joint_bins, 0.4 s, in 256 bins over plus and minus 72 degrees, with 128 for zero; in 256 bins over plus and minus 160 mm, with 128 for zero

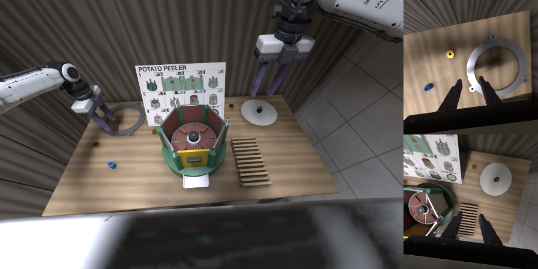R joints 102 41 -92 86 -82 96 -136, 515 -234 293, 0 0 -100, 2 -100 0, 50. L joints 81 45 -97 54 93 -75 99, 569 416 95, 0 -1 -100, 100 -1 0, 52. Torso joints 403. Base. Head -3 56. Camera 141 -4 600, 56 -3 -83, -5 -100 0

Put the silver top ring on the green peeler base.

128 128 128 128 128 128 128 99 118 121 130 115 128 136 125 103 127 128 128 128 128 128
